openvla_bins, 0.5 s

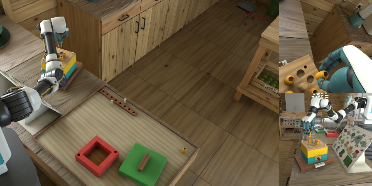R -466 -293 1684, -10 68 72, -20 -72 66, 15, tips 15 32 124, 24 61 125, 7 62 125, -10 43 56, -22 42 51. Base. Camera 1288, 10 -69 -72

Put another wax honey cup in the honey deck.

126 127 129 128 128 128 0 128 128 128 128 128 128 128 128 128 128 128 128 128 128 128 128 128 128
